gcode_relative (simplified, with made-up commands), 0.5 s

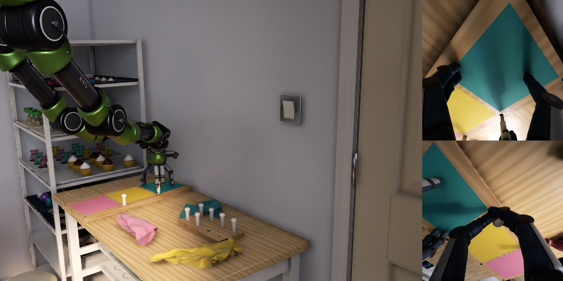R 613 153 850, 0 0 -100, -43 -91 0, 0, tips 0 -5 144, 12 1 144, -12 18 146. L 667 263 813, 0 1 -100, 71 -70 -1, 110, tips 0 64 146, 12 -63 147, -12 -63 146. Base. Camera -204 -1303 1383, 59 78 -21, 80 -60 -3

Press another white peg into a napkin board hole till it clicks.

T1 G91 G1 X-0.2 Y-0.1 Z3.0
T1 M100 (thumb) 0.0 -0.7 0.0
T1 M100 (index) 0.0 1.0 0.5
T1 M100 (middle) 0.0 1.5 0.5
T2 G91 G1 X0.0 Y0.0 Z0.0 A0.0 B0.0 C0.0 S110.6
T2 M100 (thumb) 0.0 -0.4 -1.0
